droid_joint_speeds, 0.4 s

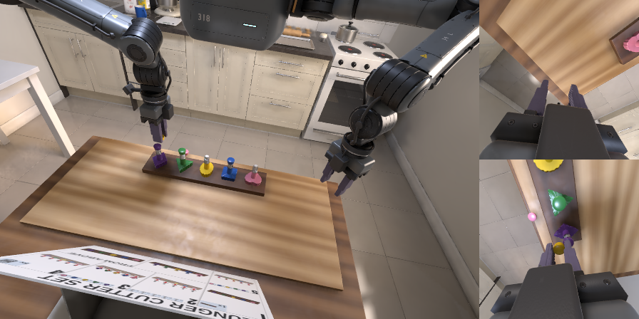R joints 91 35 -115 134 -72 -17 98, 291 -156 133, 1 -1 -100, 100 -4 1, 22. L joints 107 68 -126 118 -69 -4 88, 381 370 158, 0 0 -100, -76 -65 0, 42. Torso joints 619. Base. Camera 828 133 604, -73 -4 -69, -16 98 11

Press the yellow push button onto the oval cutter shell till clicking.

[0.12, -0.81, 0.08, -0.39, 0.06, 0.29, 0.44, 0.87, 0.02, 0.00, -0.02, 0.00, 0.01, 0.01, 0.00, 0.55, -0.001, 0.000, 0.000, 0.000]
